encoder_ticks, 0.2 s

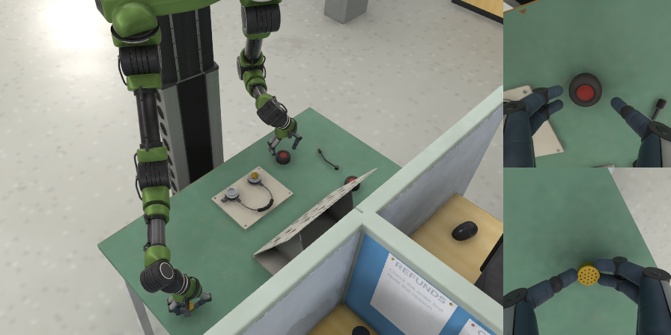R joints 24 35 55 40 -92 86, 644 -397 870, 0 0 -100, -34 -94 0, 22, tips 0 -20 129, 12 18 131, -12 20 131. L joints -20 -33 137 -41 -107 -92, 254 232 905, 0 0 -100, 18 98 0, 68, tips 0 43 143, 12 -42 144, -12 -42 144. Torso joints 677. Base. Camera 1346 -614 2307, -57 36 -74, 53 85 0
2325,2448,2668,2504,999,3031,22,0,-20,129,12,18,131,-12,20,131,1823,1675,3602,1577,834,1006,68,0,43,143,12,-42,144,-12,-42,144,677,0,0,2048

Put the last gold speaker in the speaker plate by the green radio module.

2317,2394,2836,2510,935,3133,7,0,-15,127,12,15,129,-12,16,130,1823,1674,3602,1577,835,1006,68,0,43,143,12,-43,145,-12,-43,145,677,0,0,2048
